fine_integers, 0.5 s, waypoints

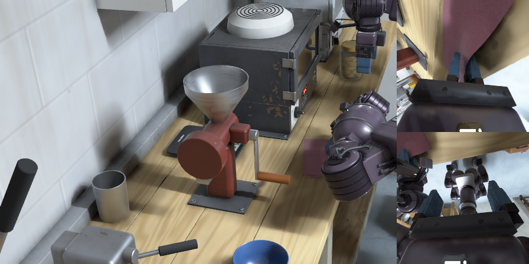R 458 -31 219, 0 0 -100, 0 -100 0, 94. L 511 169 27, 59 18 -79, -76 -22 -61, 15. Camera 208 1736 1021, 36 -79 -50, -92 -37 -8
45811,-3073,21945,-31415,-1,6,9400,51137,16938,2716,-20485,15308,-5138,1492

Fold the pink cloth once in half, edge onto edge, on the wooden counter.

45816,-3067,21942,-31412,3,3,9400,50347,16709,3189,-21110,15770,-4610,2054
